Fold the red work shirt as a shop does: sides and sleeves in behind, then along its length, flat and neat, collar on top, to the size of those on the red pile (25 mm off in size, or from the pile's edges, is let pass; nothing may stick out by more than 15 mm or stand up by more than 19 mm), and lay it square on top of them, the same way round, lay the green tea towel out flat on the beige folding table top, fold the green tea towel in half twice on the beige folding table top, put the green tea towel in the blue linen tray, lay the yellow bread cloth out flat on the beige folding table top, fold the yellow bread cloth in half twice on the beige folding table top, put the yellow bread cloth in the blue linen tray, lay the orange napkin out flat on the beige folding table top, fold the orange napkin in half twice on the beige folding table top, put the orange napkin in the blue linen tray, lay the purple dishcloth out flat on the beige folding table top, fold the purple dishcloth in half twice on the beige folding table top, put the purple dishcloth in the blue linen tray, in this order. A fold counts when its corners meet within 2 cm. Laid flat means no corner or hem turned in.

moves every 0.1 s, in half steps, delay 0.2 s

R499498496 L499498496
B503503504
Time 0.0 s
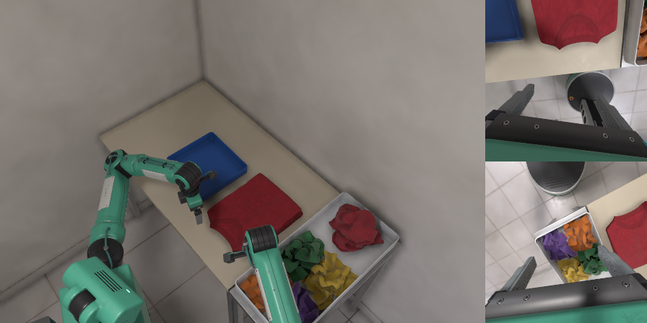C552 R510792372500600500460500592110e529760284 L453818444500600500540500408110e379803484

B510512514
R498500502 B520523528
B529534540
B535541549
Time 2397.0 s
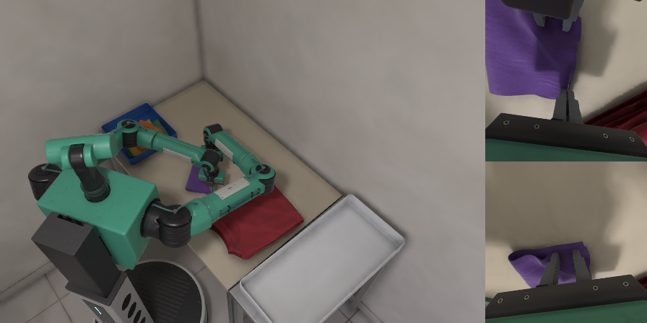C552 R458882535490595472599506484030e515812474 L464879507500600500599500484002e375814534

hold
R496502499
hold
hold
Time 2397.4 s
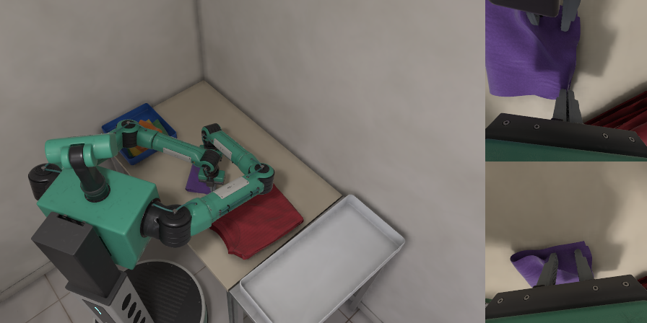C552 R458882535491596472599505484030e514812475 L464880507500600500599500484002e375814534

R494502499500500502508
R490502499501500504500
R490502499501500504507
R488502500
R488504500500500500507
R488504500
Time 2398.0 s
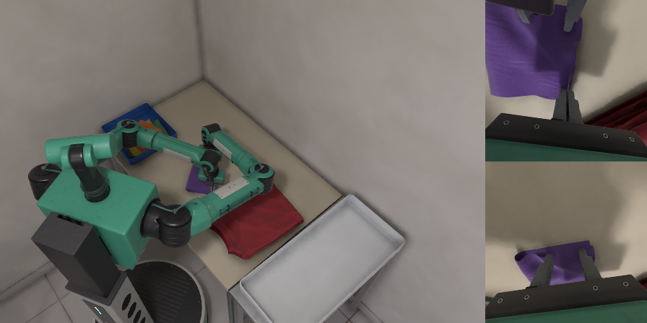C552 R457881535489595472599506484045e514812475 L464879507500600500599500484002e375814534

R488502502500500500507
R488502502
R488502500500500500507
R488502500
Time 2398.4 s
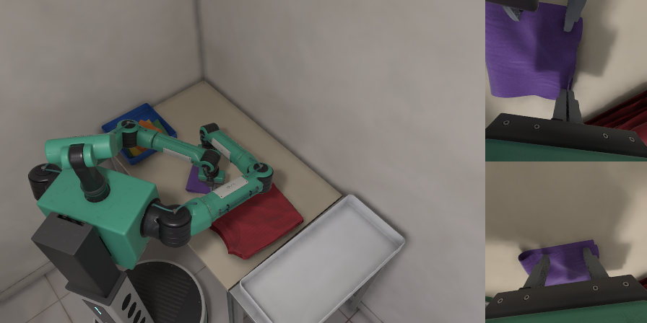C552 R455881536490595472599505484059e513812476 L464879507500600500599500484002e375814534

R488502500500500500507
R488502500
R488502500500500500507
R488502500
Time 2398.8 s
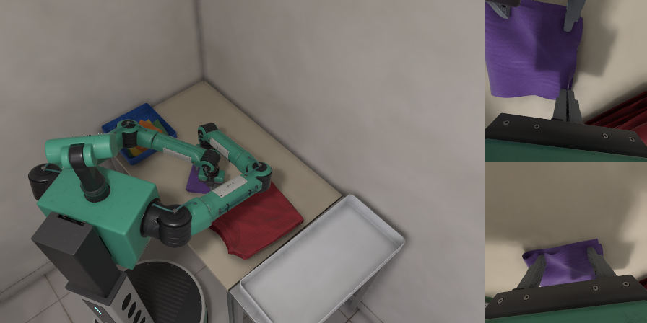C552 R453881536491595472599504484073e512812477 L464879507500600500599500484002e375814534

R488502502500500500508
R488502502
R490502501500500502497
hold
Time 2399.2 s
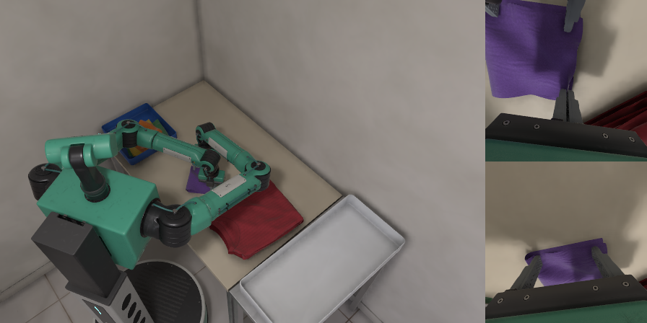C552 R451881536492595471599503484088e510812478 L464879507500600500599500484002e375814534

R494502499
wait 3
R496502499500500502505
hold
hold
L500498498
R496502499502498502505 L502500500
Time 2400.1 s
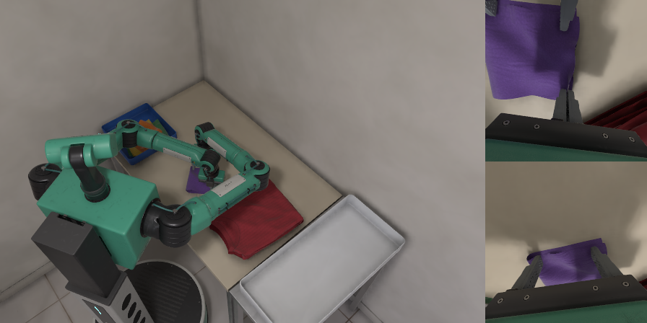C552 R451881536492595471599503484085e510813479 L464879507500600500599500484002e375814534

R498502498502500502497 L502500500
R498502500500500502500 L502500498
hold
hold
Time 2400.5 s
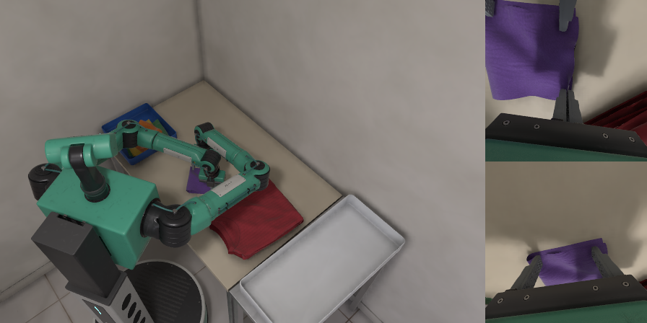C552 R450881536492596472599503484087e510813479 L464880507500600500599500484002e376814534

L498498500
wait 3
L500498500500500500514
L502498498500500500510
L504500497
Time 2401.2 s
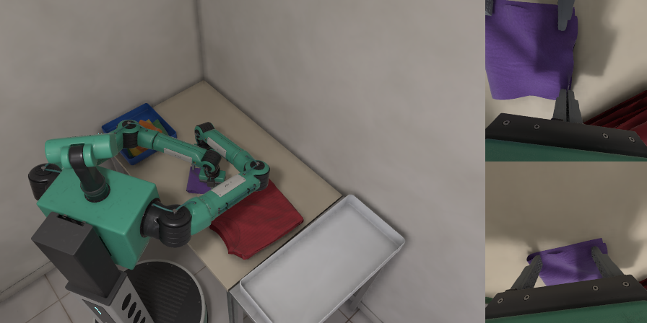C552 R450881536492595471599503484087e510813479 L464880507500600500599500484002e376814534

L506500497500500498504
L504500499
L502498500
hold
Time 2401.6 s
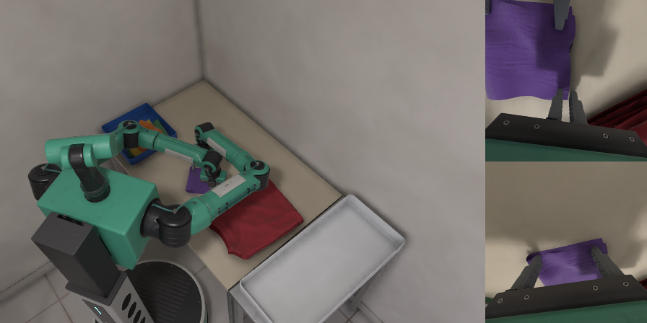C552 R450881536492595471599503484087e510813479 L466880507501600500599499484015e377814533

L500498498
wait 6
R496500501
hold
R498498500
hold
hold
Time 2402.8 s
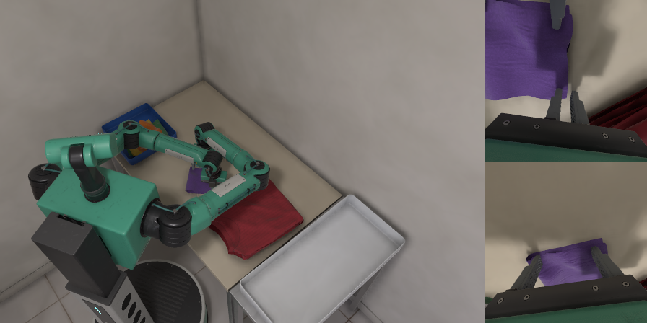C552 R450881536492595471599503484087e510813479 L466880507501600500599499484015e377814533

hold
R496498499 L498496498
R496494499 L498492500
R498486498500500498500 L498486500
R498478500501500496497 L496480499500500500505
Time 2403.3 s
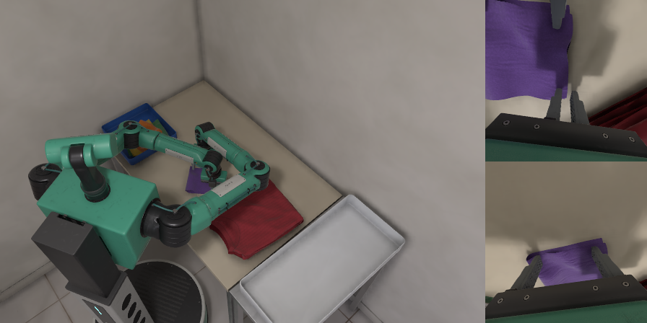C552 R450881536492595471599504484087e510813479 L466880507501600500599499484015e377814533

R496474503501500496500 L492478497
R497472505499500496492 L490476497500500500503
R499472506 L485478496
R499472508500500498492 L483478496500500500506
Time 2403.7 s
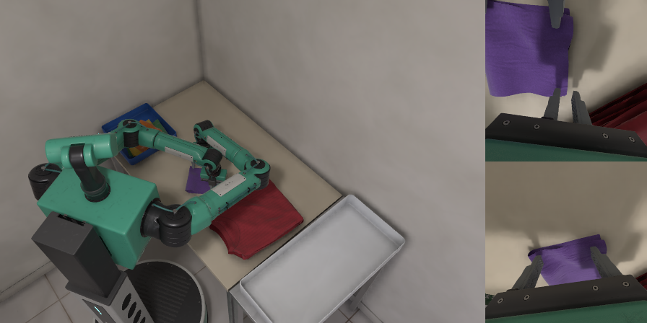C552 R450878537493596472599502484084e510811479 L466877507501600500599499484020e377812534

R499472508 L479480495
R497472508500500500494 L479482495500500500504e487502508
R497476510 L479484495
R497480508500500500497 L483486494
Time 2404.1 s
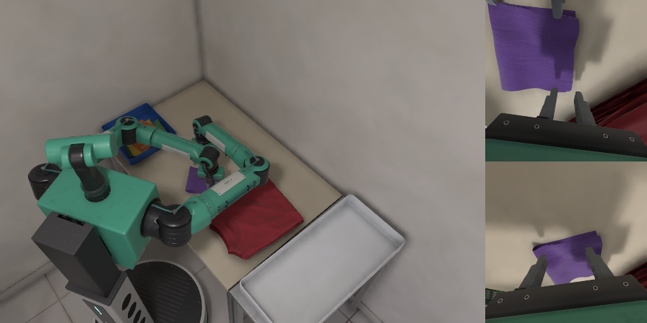C552 R450872539495596472599501484068e509808481 L463872506501600500599499484030e375810536

R497484506 L487488496
R498490502 L492494497
R498494500
L496498499500500500504
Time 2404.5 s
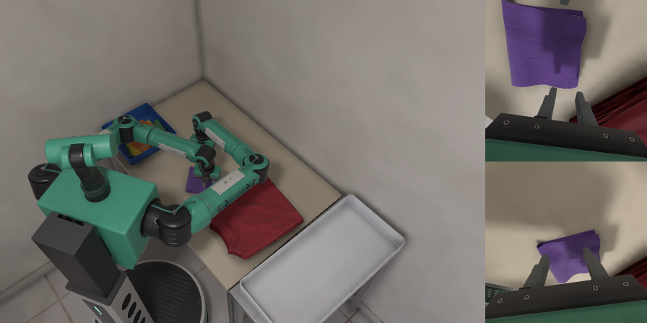C552 R450868541495596471599501484059e509806482 L460870505501600500599499484034e372810537

hold
L498498498500500500497
hold
hold
